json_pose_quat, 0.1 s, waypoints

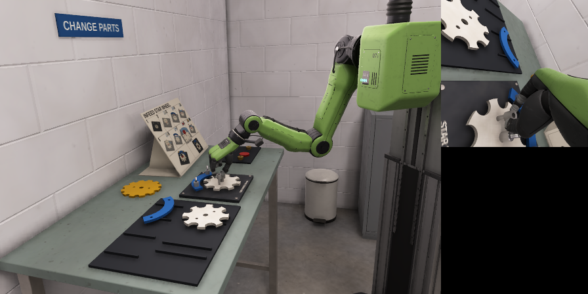R 544 -240 66, 8 -29 -95, 99 16 3, 5, tips 15 32 124, 16 59 125, 7 45 62, -10 43 55. Base. Camera 805 878 512, -23 -93 -29, -97 25 -5
{"arm": {"position": [0.544, -0.240, 0.066], "rotation": [0.125, 0.641, 0.753, -0.088], "gripper": 0.005, "thumb": [0.015, 0.032, 0.124], "index": [0.016, 0.059, 0.125], "middle": [0.007, 0.045, 0.062], "ring": [-0.010, 0.043, 0.055]}, "base": [0.000, 0.000, 0.000]}

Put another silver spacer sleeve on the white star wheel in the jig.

{"arm": {"position": [0.544, -0.240, 0.059], "rotation": [0.125, 0.641, 0.752, -0.089], "gripper": 0.000, "thumb": [0.016, 0.045, 0.121], "index": [0.018, 0.047, 0.121], "ring": [-0.010, 0.043, 0.056]}, "base": [0.000, 0.000, 0.001]}
